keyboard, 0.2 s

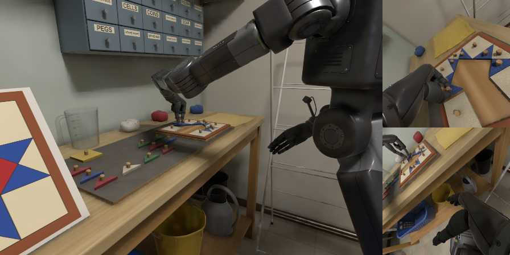R 355 314 863, -71 45 -54, -36 42 83, 96, tips 15 -12 123, 21 106 124, 4 106 125, -13 107 122, -28 104 102. L -57 248 1060, 0 100 0, -52 0 -85, 1, tips 15 -35 125, 16 -58 126, 6 -44 69, -10 -41 61, -22 -40 55. Base. Camera 305, 0 26 97, 100 1 0

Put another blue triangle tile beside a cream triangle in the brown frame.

L> d1 f4 s2 e1 x1
